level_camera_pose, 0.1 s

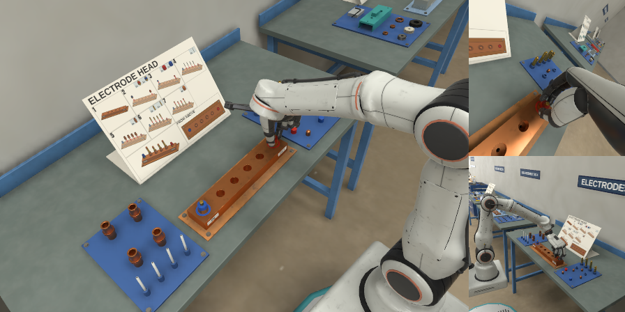R 67 764 775, -2 100 0, 32 0 95, 15, tips 22 49 176, 34 85 177, 9 86 177, -14 61 79, -31 60 72. Base. Camera 826, -5 73 68, 100 7 0
R517691444498600500532500595015t500500500i500500500m500500500r500500500l500500500 B500500500

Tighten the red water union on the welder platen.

R517691444499600500569501573000t504529489i497485495m499485494l501500500
